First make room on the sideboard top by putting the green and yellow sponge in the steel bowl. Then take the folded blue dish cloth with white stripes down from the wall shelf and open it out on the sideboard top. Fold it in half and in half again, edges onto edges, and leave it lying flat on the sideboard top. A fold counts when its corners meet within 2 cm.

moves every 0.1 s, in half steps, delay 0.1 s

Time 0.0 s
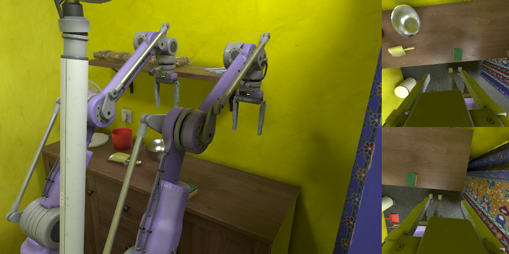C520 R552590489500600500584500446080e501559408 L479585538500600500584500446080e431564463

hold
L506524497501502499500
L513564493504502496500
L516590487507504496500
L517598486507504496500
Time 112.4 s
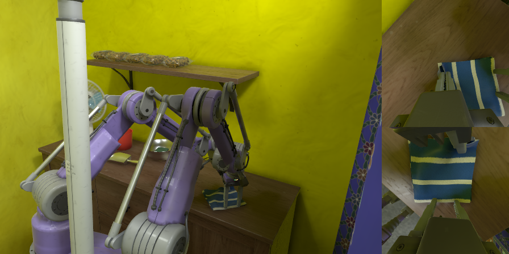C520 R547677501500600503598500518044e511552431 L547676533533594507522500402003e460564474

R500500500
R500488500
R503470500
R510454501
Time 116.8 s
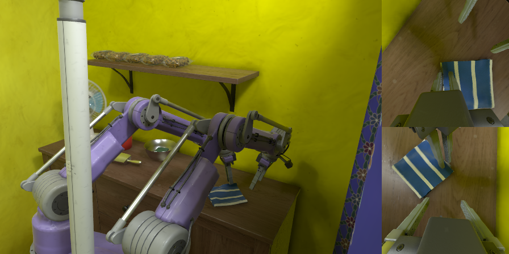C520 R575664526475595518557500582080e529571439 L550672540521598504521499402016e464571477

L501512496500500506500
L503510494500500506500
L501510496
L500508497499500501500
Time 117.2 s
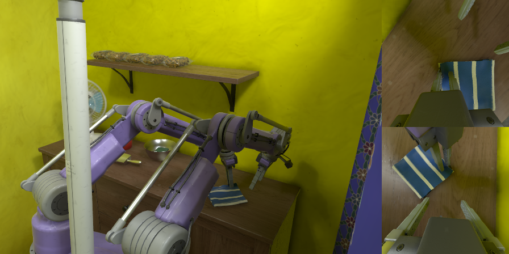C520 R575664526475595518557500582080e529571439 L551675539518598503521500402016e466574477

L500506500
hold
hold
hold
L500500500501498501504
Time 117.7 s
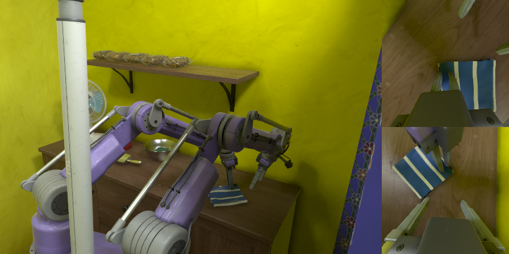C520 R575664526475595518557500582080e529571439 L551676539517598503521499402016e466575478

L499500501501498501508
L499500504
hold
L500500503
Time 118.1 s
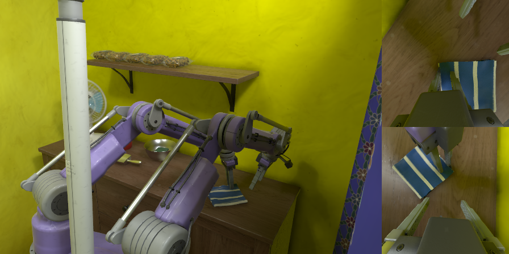C520 R575664526475595518557500582080e529572439 L551676540517599504522500402024e466575478

hold
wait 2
L499500504501500501495
L499500507500500503500
L497500506499500504500
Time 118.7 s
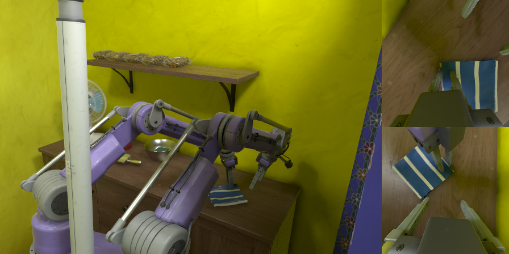C520 R575664526475595518557500582080e529571439 L550676540516599504522500402019e467575478

L499502504499500504495
L501504501
L501506499
hold
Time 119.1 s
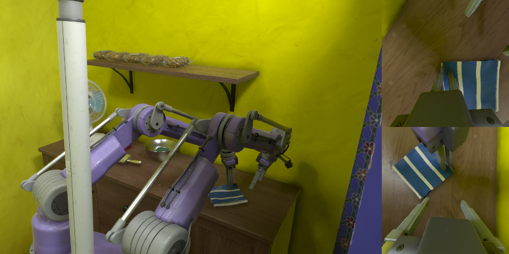C520 R575664526475595518557500582080e529571439 L550676541514599503522500402014e467577478

L500502500
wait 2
L500500497
L501498493500500500496
hold
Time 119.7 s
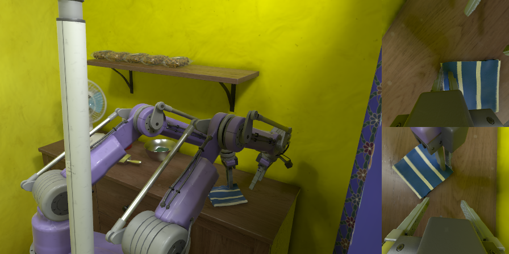C520 R575664526475595518557500582080e529572439 L550676540514599503522500402012e467577478

L501498496500500500497
L500498497500500500497
hold
L500500500499500501497
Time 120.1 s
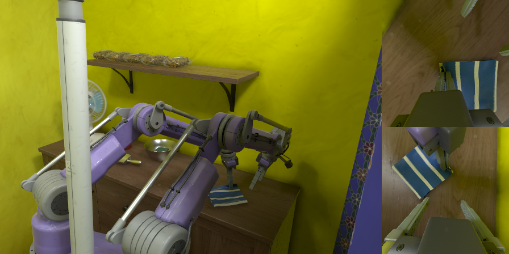C520 R575664526475595518557500582080e529571439 L550676539514599503522500402003e467576478

hold
hold
L500500500500500500505
hold
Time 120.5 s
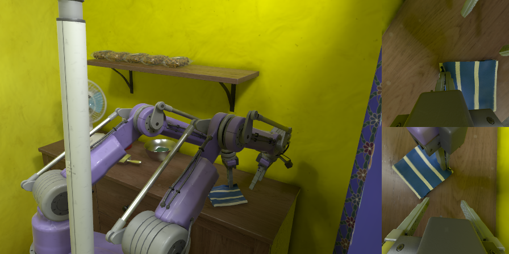C520 R575664526475595518557500582080e529571439 L550676540513599503522500402003e468577478

hold
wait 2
L499486493482500487500
L497470489462500476500
L497470486452498472500
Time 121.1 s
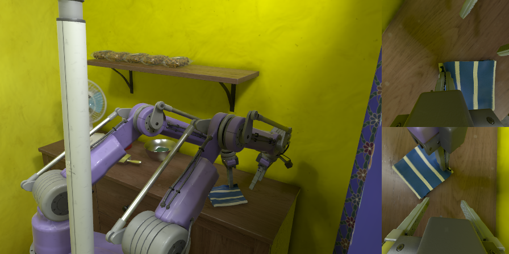C520 R575664526475595518557500582080e529571439 L550674538519598494522490403003e465576481

L499476484449494475500
L500478483449494478500
L501478482450494479500
L500480480452494478500
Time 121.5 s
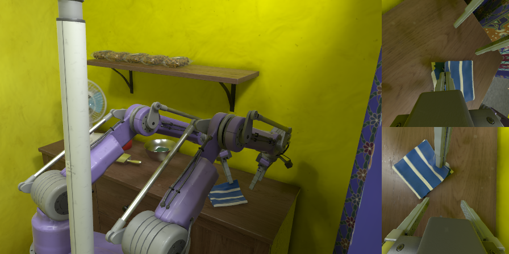C520 R575664526475595518557500582080e529571439 L550668535537584461520451415003e461582489

L499480482452494478500
L499482482449494480500
L499484482449492483500
L499484482449492483500
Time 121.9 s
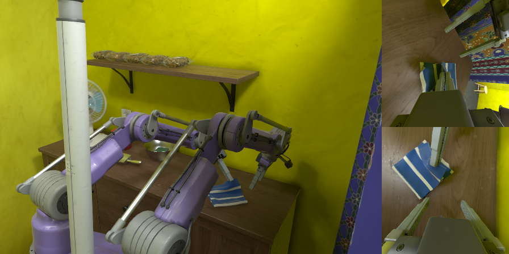C520 R575664526475595518557500582080e529571439 L550664531551558436514421440003e459593495

L500484480449492483500
L500486483448490485500
L500486486452492486500
L500490492470496490500
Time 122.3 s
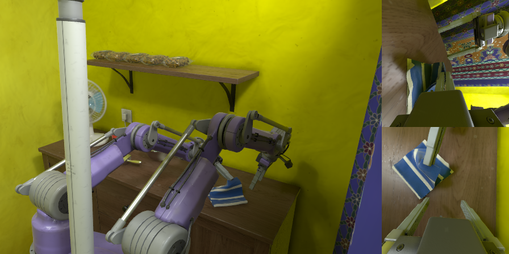C520 R575664526475595518557500582080e529572439 L550661527561524425506403475003e458604499

L499496496490498496500
hold
L500500500
hold
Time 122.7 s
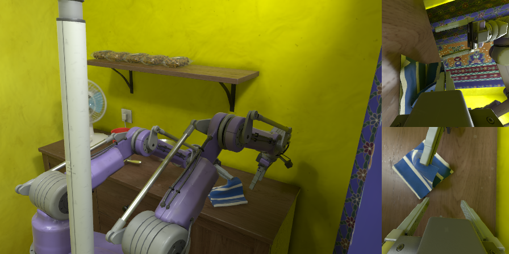C520 R575664526475595518557500582080e529571439 L550660526563515424503401483003e458605499

R494500506500496500495 L500500500
R475504523500484497500 L497494489504500501500
R455508543499472496500 L496486479508500503500
R446510548499468496495 L494484475510500504500
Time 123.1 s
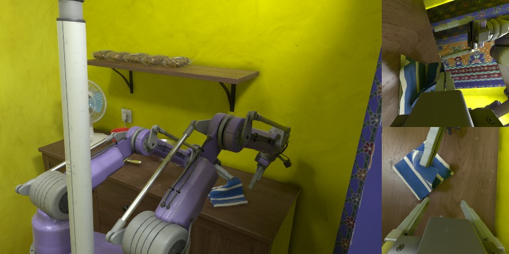C520 R571665529475595515550499587075e527574442 L549659525563517424504402481003e458599498

R446512545497468497500 L496488476510500504500
R449514540499474499495 L496488479510500501500
R453518536500478497500 L494488480508498500500
R456520533500480497495 L494490480507498501500
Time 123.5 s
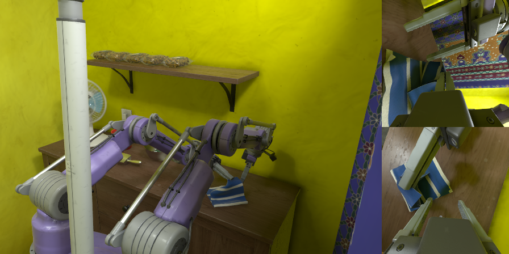C520 R559668539474596508530500595066e524581449 L548656520563524426506404474003e457589495

R459518530500482497500 L496492482507498501500
R475510517500490500495
L499498499
R500500500500500500495
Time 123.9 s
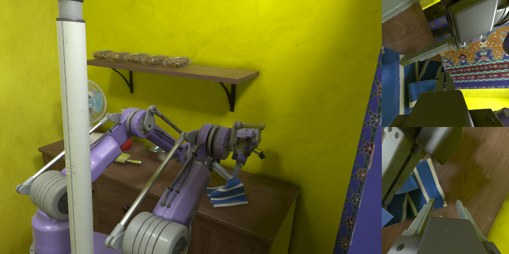C520 R552671544474597505520500598056e521584452 L547655517564527428507405470003e457584493

hold
R500500500500500500495
hold
R501500499500500500495
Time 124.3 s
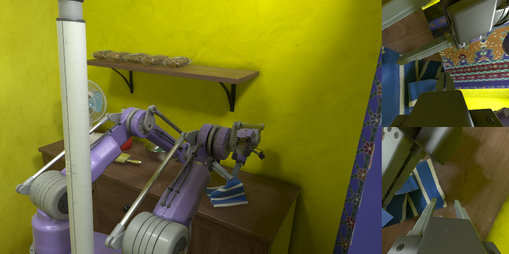C520 R552671544475597505520500598046e521584452 L547655517564527428507405470003e457584493

hold
R500500500500500500495
hold
R500500500500500500495
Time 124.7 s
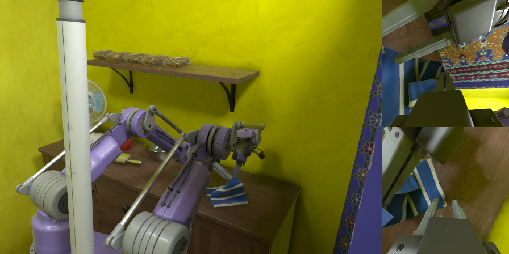C520 R553671544475597505520500598036e521584452 L547655517564527428507405470003e457584493

hold
R500500500500500500495
hold
R500500500500500500495
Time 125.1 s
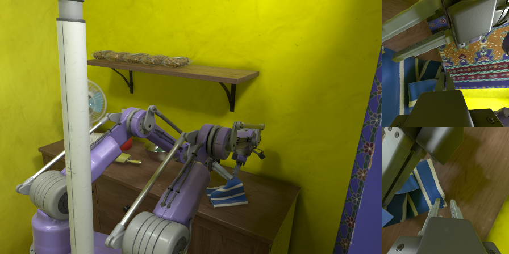C520 R553671544475597505520500598026e521584452 L547655517564527428507405470003e457584493

hold
R500500500500500500497
R503508500
R504520499500502500500
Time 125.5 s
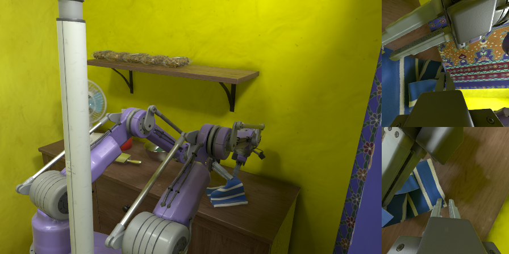C520 R553671544475597505520500598018e522585452 L547655517564527428507405470003e457584493

R506526497
R503522497
R501514501
R501504507
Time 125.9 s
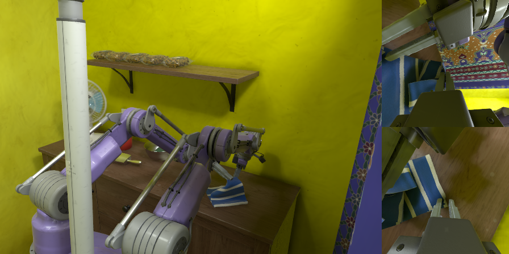C520 R553676543475597506521500598018e522587452 L547655517564527428507405470003e457584493

R500498508
R501496507500500500495
hold
R500500500
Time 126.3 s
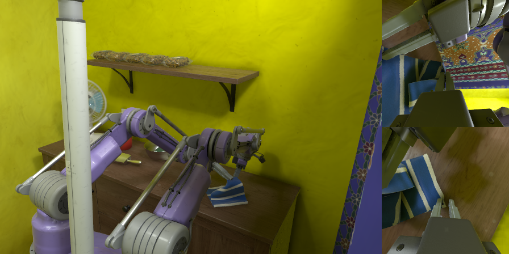C520 R554676545475597506520500598018e522588453 L547655517564527428507405470003e457584493

R499500496
R499500493500500500497
R499500493
R499500496500500500497
